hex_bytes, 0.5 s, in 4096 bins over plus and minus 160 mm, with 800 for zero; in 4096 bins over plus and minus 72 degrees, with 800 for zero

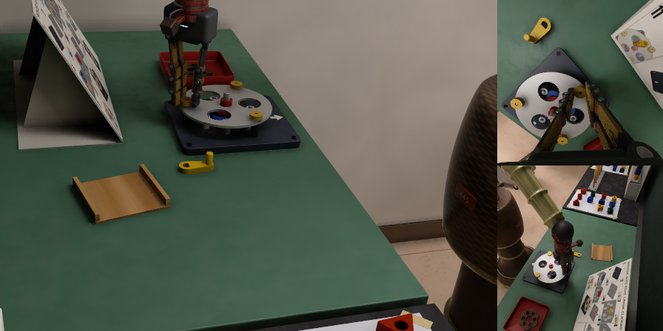R -67 615 1294, 0 100 1, -92 0 38, 23. Camera 693, 4 51 86, 100 -9 0

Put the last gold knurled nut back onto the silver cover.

7FB8097FF80A7FDDCABD8
